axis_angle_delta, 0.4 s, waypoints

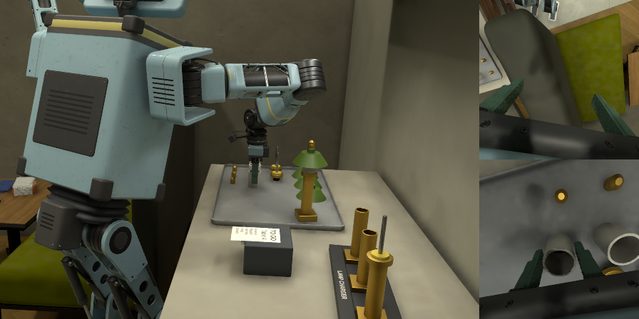R 423 -238 857, 0 0 -100, 86 50 0, 49. L 353 249 1213, 0 0 -100, 0 100 0, 110. Base. Camera -955 -1035 1382, 81 51 -28, 54 -84 4

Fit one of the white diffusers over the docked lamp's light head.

right position: 0.0 0.0 0.0; gripper: 3.8
left position: 0.0 0.0 0.0
